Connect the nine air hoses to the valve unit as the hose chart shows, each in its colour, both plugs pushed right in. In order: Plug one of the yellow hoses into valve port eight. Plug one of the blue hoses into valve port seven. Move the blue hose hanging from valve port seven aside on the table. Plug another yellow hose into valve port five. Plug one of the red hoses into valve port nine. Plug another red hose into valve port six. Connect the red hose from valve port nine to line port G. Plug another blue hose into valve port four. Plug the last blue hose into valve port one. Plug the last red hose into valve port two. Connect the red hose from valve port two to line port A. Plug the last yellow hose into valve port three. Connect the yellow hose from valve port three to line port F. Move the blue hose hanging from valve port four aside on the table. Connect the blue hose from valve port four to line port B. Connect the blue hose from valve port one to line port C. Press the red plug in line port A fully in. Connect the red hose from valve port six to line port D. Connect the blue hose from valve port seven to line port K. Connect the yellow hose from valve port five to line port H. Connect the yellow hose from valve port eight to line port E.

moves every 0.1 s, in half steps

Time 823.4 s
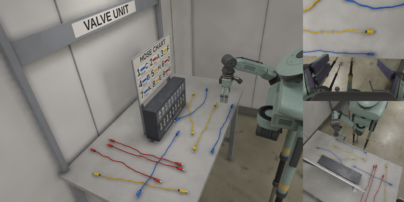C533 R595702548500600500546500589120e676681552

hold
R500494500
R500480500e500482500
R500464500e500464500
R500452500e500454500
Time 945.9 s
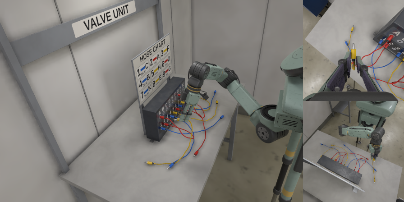C533 R519670466467594490486506599013e590658533

R532544619505550482500e565508532
R512562609504546481500e545512523
R493578599504544481500
R477590590504540488500
R467592587502536496500
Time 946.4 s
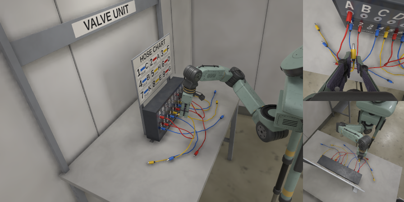C533 R522688497481598506534500594013e602663540

R465586579500530500500
R465580572501524502500e507534515
R470568547501514502500e504526510
R477562531
R482546516
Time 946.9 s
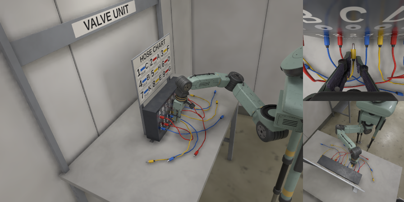C533 R514708513483598509551500586013e603673544

R488532507
R494514502
hold
R500500500
hold
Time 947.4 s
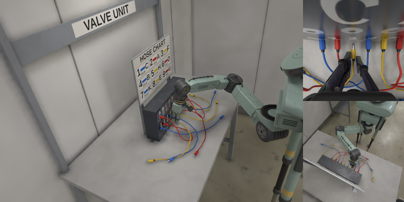C533 R512712514483598510550500586013e602675544

hold
R496500500
R490500504
R489500505502502499500
R489500505
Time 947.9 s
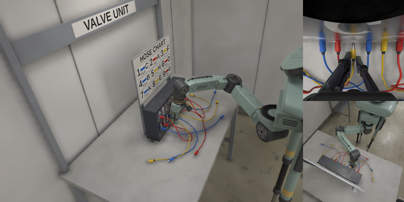C533 R510712515483598510551500586013e601675544

R490498506
R490498506
R492500505
R490500506501500502500
R488500507
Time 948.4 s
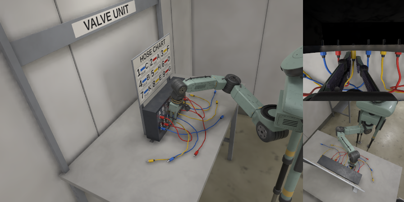C533 R508712516483598510551500586013e599675543

R485500510502500503500
R486500509502500503500
R485500510
R483500511
R486500509
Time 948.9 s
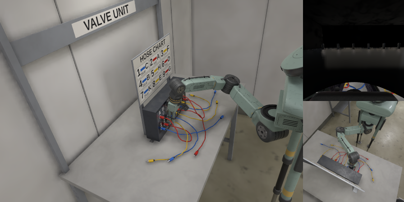C533 R506712517483598510550499586013e597676543

R497500502e504494500
R500500500501500502500e504492500
R502500499
hold
hold
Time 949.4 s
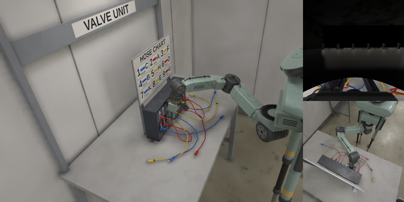C533 R506712517483598511550499586013e598675543

R500500500499500498512
hold
hold
hold
hold
hold
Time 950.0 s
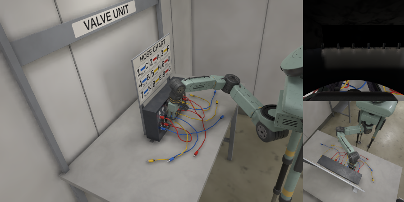C533 R506712517483598510550499586026e598675543

R503490498
R512468493501500502500
R520442483501498502500
R523420469500496500500e504458488
R512408452499490498508e485448476
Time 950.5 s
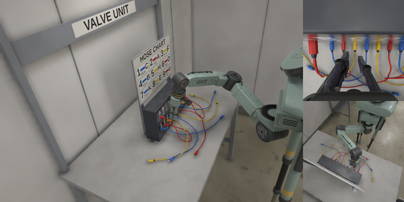C533 R510698512482598510549499587026e599669542

R491400437498484497500e459444462
R469414420497480495500e437452452
R455454403497478492500e420472449
R448498391497474492500e416490449
R448532387498472494500e417506451
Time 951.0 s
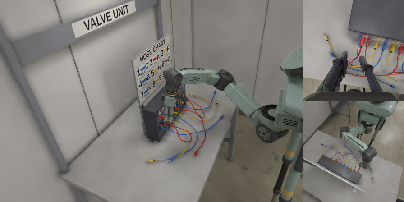C533 R500686487487599505529499596034e582660529

R451552392498472494500e424518454
R451562396498472494500e424526451
R449568397498472494500e426532447
R448570398498474494500e428534441
R444570415498476497500e432536441
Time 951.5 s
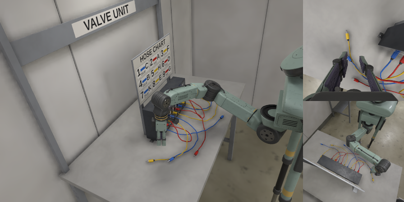C533 R487702460493600501505499600034e562666515

R436572443498478497500e444540448
R434572478499484498500e455540458
R444564505499490498500e473534477
R463554516500492500500
R481540514
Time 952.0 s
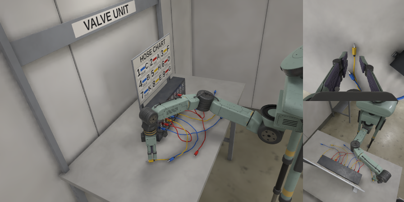C533 R474719457495600500493500600034e551675505

R493528504
R498514501
hold
R499502503
hold
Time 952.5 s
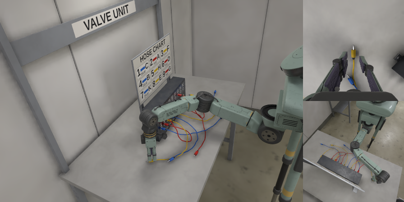C533 R473721457495600500493500600034e551677506

R500500500
hold
R503506501
R507522500
R508532502499500498493
R507530503
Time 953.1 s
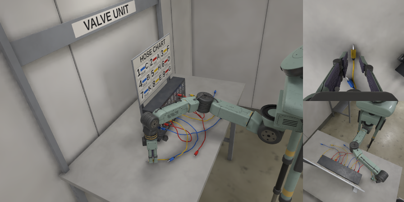C533 R474726457495600500492500600030e551680507

R504524502500500500492
R503516501
R500508500
R500504500
hold
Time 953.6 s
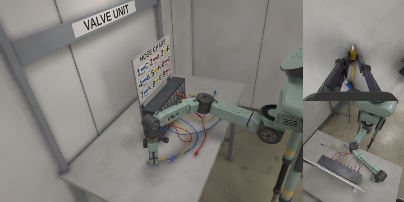C533 R475729458495600500492500600024e552682509

R500500500500500500476
hold
hold
hold
hold
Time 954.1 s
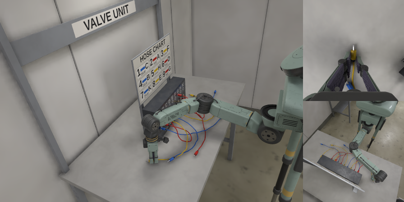C533 R475729458495600500492500600014e552682509

hold
hold
hold
R502476499e503482498
R505448497500502500500e503468493
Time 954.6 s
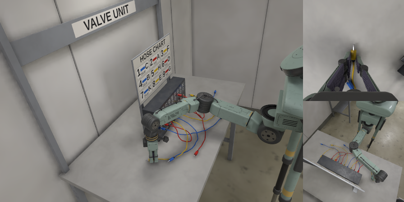C533 R475726457495600500493500600013e552681508

R517418489500504500500e506456491
R528404480500506500500e507450489
R533392465500508500500e505444478
R528388451499510498500e500440462
R509386440500512500500
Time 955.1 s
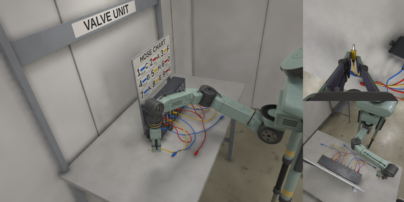C533 R482698449494600500500500600013e553667504

R492386439500514500500
R489388448494514506500
R495388470490514514500e514448465
R518418529489516516500e538460535
R542454585491516513500e557482591
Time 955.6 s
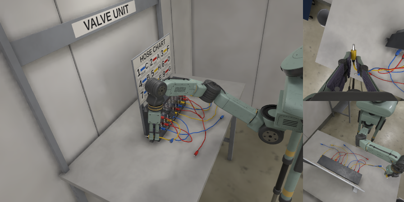C533 R483672445485599495513507599013e555653493

R555488617496516505500e565500610
R557506620501516497500e563506597
R560516621503516493500e567510588
R561520623505516492500e569514580
R558520622505516492500e568514571
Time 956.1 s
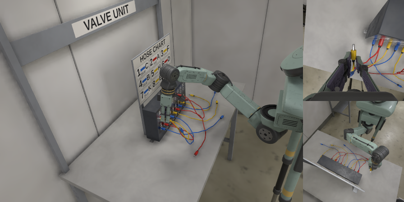C533 R497674473485599497526506596013e573655519

R558518622505516492500e568514563
R559518621503516493500e571518560
R561518623503516493500e572518554
R557516620502514492500e568518545
R558518622502512492500e568518540
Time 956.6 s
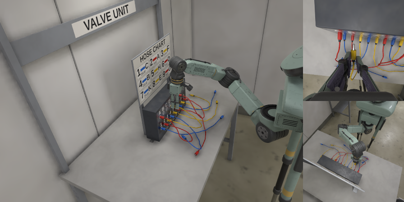C533 R512678506490600502540502592013e592660535

R557518617503512493500e580500530
R556516616502510496500e580492523
R553516606501508497500e569504520
R544520595501508497500e552516519
R525532569502504499500e534522516
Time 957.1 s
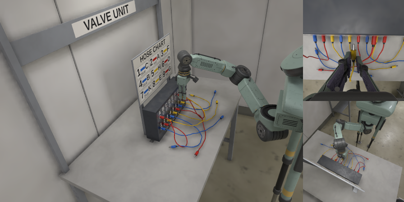C533 R527684537494600503549500587013e611662542

R506542543
R497540521
R494530509
R497516502
hold
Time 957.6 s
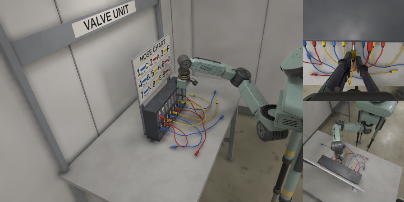C533 R527691541494600503548500587013e613667544

hold
hold
R497500502
R493500504
R492500505
R490500506
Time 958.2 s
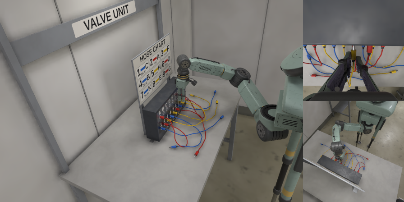C533 R526691542494600503548500587013e612667544

R490500506
R490500506
R490500506
R490500506
R488500507
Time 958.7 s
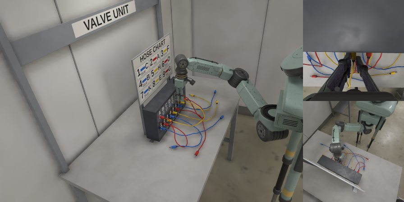C533 R523691544495600503548500588013e609667543

R486500509
R488500507502502503500
R485500510
R483500511
R483500511
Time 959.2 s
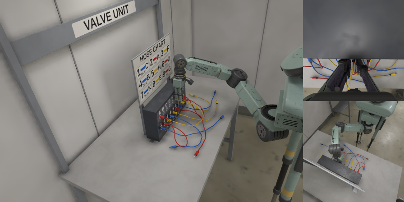C533 R521691545495600503549500587013e607667543

R492500505
R497500502501500502500e506494498
R501500502
hold
hold
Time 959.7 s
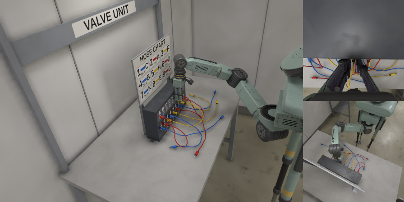C533 R521691545495600503548500588013e607666543

R498500501500502500512
hold
hold
hold
hold
hold
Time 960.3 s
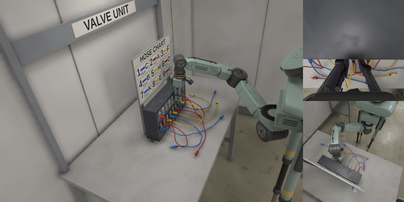C533 R521691545495600503549500587025e607666543

R503492498
R510472494
R519458481500498500500
R528458454499496498500
R526470425499494498504e517478494
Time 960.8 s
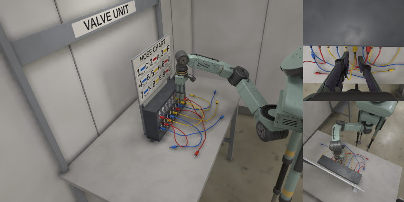C533 R525684540495600503548500588025e609663542

R513490397499490498500e503484493
R502506383499488498500e484492493
R495512376498484497500e470494490
R495512376498482497500e464492487
R495512376498482497500e457492484
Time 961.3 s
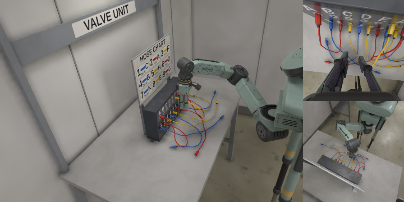C533 R526684513496600502538499592029e605660539

R495514376496480498500e451492481
R494518374496480498500e445492476
R495532387498482497500e447500479
R496562408498482497500e452516488
R496590437498482497500e465534501
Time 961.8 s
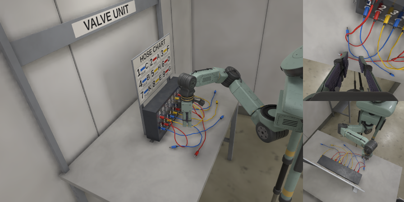C533 R525693480499600501520499598029e592659534

R497602469496486498500e480548513
R500600488497488499500e490552518
R502584499497492499500e496546517
R501568502500494500500e499536513
R500546500500498500500e500522507
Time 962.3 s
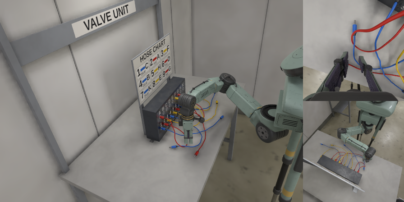C533 R525715476500600500511500599029e588670538

R500526500
R500512500
R499506503
hold
R500500500
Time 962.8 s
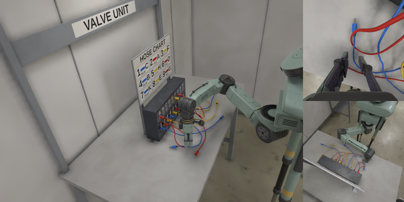C533 R525720476500600500511500599029e589672538

hold
hold
R504516500500500500492
R509534499
R507538500500498500500
R503532498
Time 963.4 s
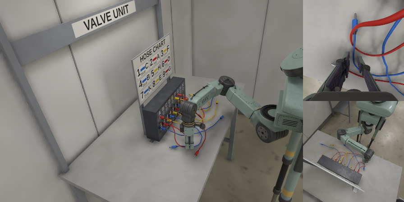C533 R526726476500600500510500600021e589675539

R502522499
R502514499
hold
R500502500
R500500500500500500478
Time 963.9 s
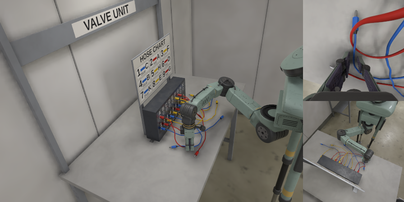C533 R526729475500600500510500600021e589677540

hold
hold
hold
hold
hold
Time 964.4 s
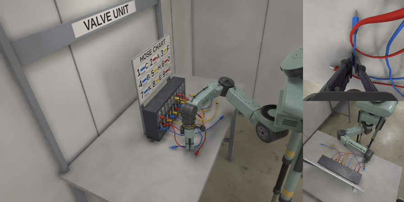C533 R526729475500600500510500600004e589677540

hold
hold
hold
hold
R506484498
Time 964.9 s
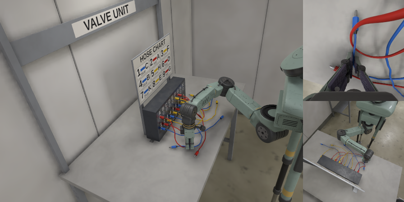C533 R526729475500600500510500600003e589677540

R516468495500498500500e512478500
R536458489500492500500
R556454484500482500500
R566452477500470500500
R562454468499462498500
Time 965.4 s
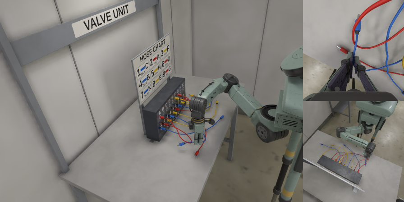C533 R539717471499600500493500600003e594672541

R528466451499456498500
R487478437501452497500e436490469
R452494438501450497500e420494458
R432508448500450500500
R421522465498454501500
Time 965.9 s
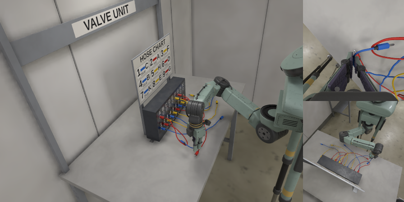C533 R530714457501600500451500587003e579672533

R419532480499458503500
R424540496499464503500
R437542504499476503500
R455542507499488503500e483524492
R470542505e491518496
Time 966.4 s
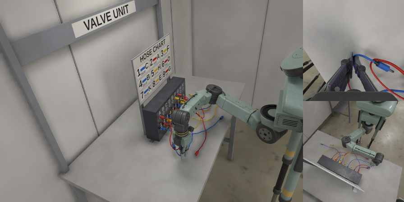C533 R514725457500600500432500574003e568680527

R485532502e498510501
R494524502500500500526
R500512500
hold
hold
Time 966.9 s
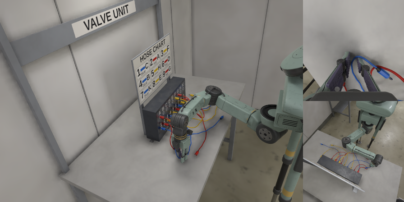C533 R513729457500600500432500574019e567682527

hold
hold
hold
hold
R500476500500500500504
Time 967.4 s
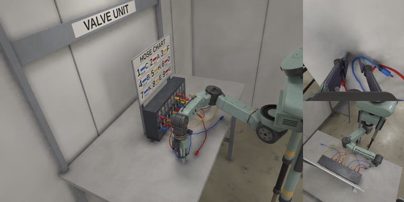C533 R513729457500600500432500574029e568682527

R500454500
R500454500
R500468500
R500486500
hold
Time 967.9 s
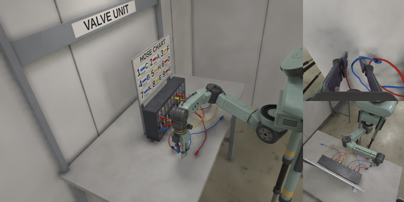C533 R513720457500600500432500574033e567678526

hold
R498482501500510500503
R498464501502524499500
R500454500503546498500e500458486
R500454500504564495500e504448483
